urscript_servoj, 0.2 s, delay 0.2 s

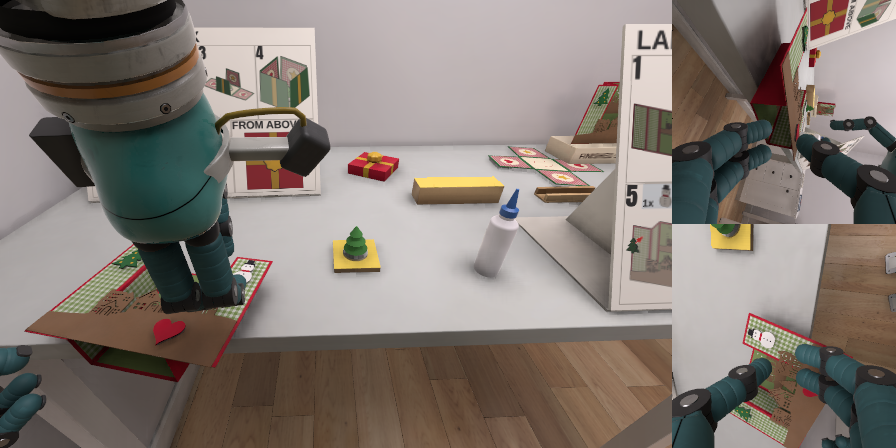R joints 134 20 -129 116 84 -38 -48, 389 -21 99, 33 -6 -94, -92 21 -33, 19, tips 0 -19 145, 12 17 146, -12 17 147. L joints 1 26 -1 108 93 -64 109, 382 140 48, 36 -90 -26, 10 -25 96, 20, tips 0 19 146, 12 -18 146, -12 -18 147. Torso joints 484. Base. Head -24 34. Camera 189 -36 258, 76 -34 -56, -41 -91 0
servoj([2.3432, 0.3447, -2.2494, 2.0289, 1.4650, -0.6604, -0.8338]) # right
rq_move(216) # right
set_thumb([0.000, -0.019, 0.145]) # right
set_index([0.012, 0.017, 0.146]) # right
set_middle([-0.012, 0.017, 0.147]) # right
servoj([0.0200, 0.4475, -0.0090, 1.8908, 1.6289, -1.1160, 1.9018]) # left
rq_move(215) # left
set_thumb([0.000, 0.019, 0.146]) # left
set_index([0.012, -0.018, 0.146]) # left
set_middle([-0.012, -0.018, 0.147]) # left
set_torso([0.484])
set_base([0.000, 0.000, 0.0000])
set_head([-0.4190, 0.5949])

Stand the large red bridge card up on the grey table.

servoj([2.3202, 0.4459, -2.2858, 2.1418, 1.0973, -0.6788, -0.7755]) # right
set_index([0.012, 0.018, 0.146]) # right
set_middle([-0.012, 0.018, 0.147]) # right
servoj([0.0223, 0.4496, -0.0055, 1.9002, 1.6290, -1.1153, 1.9063]) # left
set_torso([0.482])
set_base([0.000, 0.000, 0.0001])
